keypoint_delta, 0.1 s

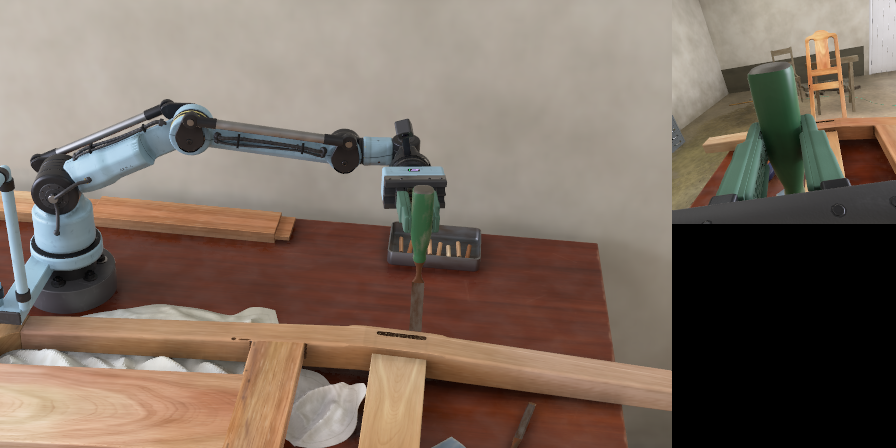R 146 864 1409, 5 0 -100, -100 0 -5, 30. Camera 1947, 1 53 85, 100 -2 0

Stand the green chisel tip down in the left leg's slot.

R501502500470500499530500502
